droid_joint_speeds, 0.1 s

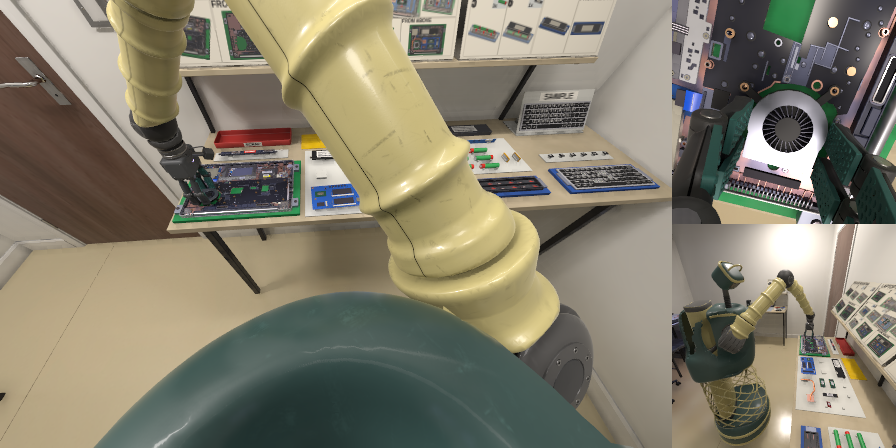R joints 136 -14 24 91 -11 -44 -33, 747 113 33, 1 -1 -100, -92 38 -1, 59. Torso joints 506. Base. Head -27 54. Camera 116 -33 541, 53 -27 -81, -45 -89 0

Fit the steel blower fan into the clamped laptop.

[0.00, 0.00, 0.00, 0.00, 0.00, 0.00, 0.00, 0.35, 0.000, 0.000, 0.000, 0.00, 0.00, 0.00]
